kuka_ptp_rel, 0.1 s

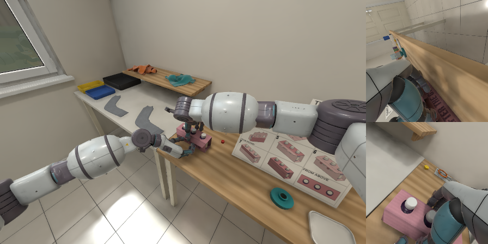R joints 115 20 -99 95 50 -90 108, 788 39 70, -2 1 -100, 87 -48 -2, 71, tips 21 12 153, 30 104 155, 6 103 155. L joints 67 50 -54 108 -83 35 47, 730 72 46, 81 -47 -34, 56 79 24, 42, tips 22 -26 153, 30 -89 155, 5 -90 154. Torso joints 399. Base. Head 9 38. Camera 233 13 583, 78 12 -61, 15 -99 0

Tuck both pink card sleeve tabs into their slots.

R: PTP_REL {A1 0.07, A2 0.01, A3 0.03, A4 0.04, A5 0.03, A6 -0.04, A7 -0.01}
R: GRIP(55.9)
R: SET_thumb({thumb_x 0.6, thumb_y 1.3, thumb_z -0.1})
L: PTP_REL {A1 0.47, A2 0.20, A3 -0.89, A4 -0.16, A5 0.53, A6 -0.61, A7 -0.45}
L: GRIP(42.7)
